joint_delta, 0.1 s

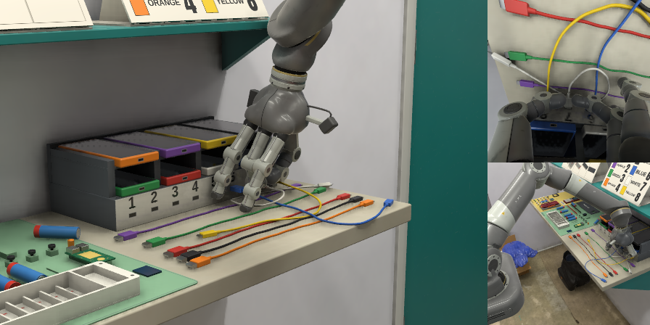R joints -43 60 -50 91 -101 -55 61, 714 121 23, 22 6 -97, -19 98 2, 8, tips 0 -17 159, 30 96 176, 0 15 161, -30 95 176. Torso joints 781. Camera -204 1061 352, 70 -68 -22, -70 -72 -1

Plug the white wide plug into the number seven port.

R499500499501501504500492t500507496i500498501m500488494r500500500
